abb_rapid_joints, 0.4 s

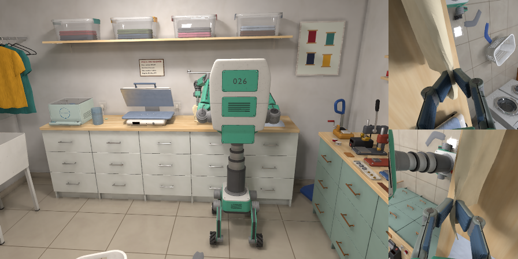R joints 115 -4 76 54 144 109 -30, 466 22 207, -49 0 -87, 87 0 -49, 4. L joints 142 -10 -27 79 13 -97 66, 467 371 208, -48 0 -88, -88 0 48, 4. Torso joints 229. Base. Camera -2179 122 827, 94 10 -31, 10 -99 -2
T_ROB_R: MoveAbsJ [115.1,-3.5,75.9,53.6,143.8,109.1,-30.5], vmax, fine, tool0;
T_ROB_R: g_MoveTo 3.7;
T_ROB_L: MoveAbsJ [141.6,-10.1,-27.4,78.9,13.5,-96.7,65.5], vmax, fine, tool0;
T_ROB_L: g_MoveTo 3.7;
Set_torso [228.9];
Set_base [0.0,0.0,0.0];

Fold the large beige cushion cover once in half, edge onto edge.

T_ROB_R: MoveAbsJ [115.2,-3.5,76.0,53.2,144.3,109.9,-30.2], vmax, fine, tool0;
T_ROB_R: g_MoveTo 0.0;
T_ROB_L: MoveAbsJ [141.6,-10.2,-27.5,78.5,13.0,-98.0,65.6], vmax, fine, tool0;
T_ROB_L: g_MoveTo 0.0;
